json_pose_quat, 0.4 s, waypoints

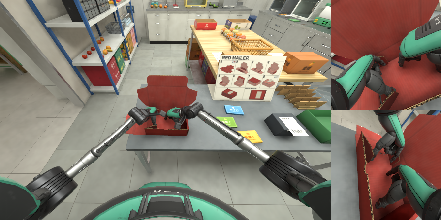R 472 -35 15, 2 1 -100, 63 77 2, 64, tips 14 -9 124, 14 97 126, 6 45 63, -11 43 56, -22 42 51. L 487 61 28, 3 -21 -98, -100 2 -3, 54, tips 16 0 125, 15 -94 126, 6 -44 74, -10 -40 66, -21 -39 59. Base. Head 0 47. Camera 100 1 585, 64 1 -77, 1 -100 0
{"right": {"position": [0.472, -0.035, 0.015], "rotation": [0.006, 0.337, 0.941, 0.007], "gripper": 0.064, "thumb": [0.014, -0.009, 0.124], "index": [0.014, 0.097, 0.126], "middle": [0.006, 0.045, 0.063], "ring": [-0.011, 0.043, 0.056], "little": [-0.022, 0.042, 0.051]}, "left": {"position": [0.487, 0.061, 0.028], "rotation": [0.063, 0.693, -0.713, 0.085], "gripper": 0.054, "thumb": [0.016, 0.000, 0.125], "index": [0.015, -0.094, 0.126], "middle": [0.006, -0.044, 0.074], "ring": [-0.010, -0.040, 0.066], "little": [-0.021, -0.039, 0.059]}, "base": [0.000, 0.000, 0.000], "head": [0.008, 0.820]}

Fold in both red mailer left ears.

{"right": {"position": [0.470, -0.039, -0.006], "rotation": [0.000, 0.337, 0.941, -0.001], "gripper": 0.050, "thumb": [0.016, 0.008, 0.127], "index": [0.015, 0.084, 0.128], "middle": [0.006, 0.044, 0.063]}, "left": {"position": [0.465, 0.062, 0.025], "rotation": [0.064, 0.694, -0.713, 0.083], "gripper": 0.035, "thumb": [0.015, -0.013, 0.125], "index": [0.015, -0.083, 0.127], "middle": [0.006, -0.044, 0.069], "ring": [-0.009, -0.040, 0.061], "little": [-0.021, -0.039, 0.056]}}
